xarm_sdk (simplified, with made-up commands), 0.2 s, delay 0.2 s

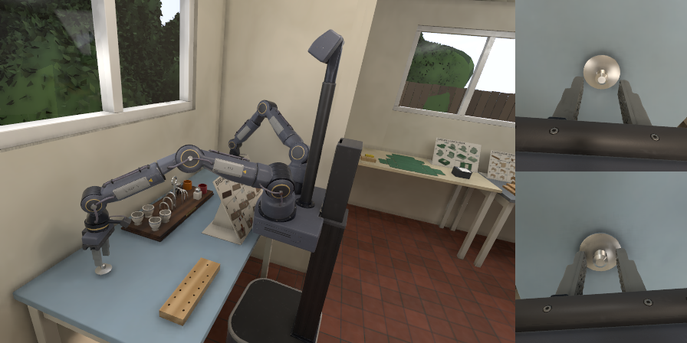R 514 -348 30, 0 0 -100, -16 99 0, 34. L 530 600 59, 0 0 -100, -41 91 0, 40. Base. Camera -164 1097 721, 31 -88 -37, -92 -37 11
right.set_servo_cartesian([514.0, -347.9, 30.4, -179.8, 0.1, -170.5])
right.set_gripper_position(263)
left.set_servo_cartesian([529.5, 600.3, 59.2, -180.0, 0.0, -155.6])
left.set_gripper_position(309)
base.move(0.0, 0.0, 0.0)

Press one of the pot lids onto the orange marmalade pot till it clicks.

right.set_servo_cartesian([514.0, -348.1, 30.1, -179.8, 0.1, -170.5])
left.set_servo_cartesian([527.1, 600.3, 30.1, -179.9, 0.0, -155.6])
left.set_gripper_position(255)
base.move(0.0, 0.1, 0.0)
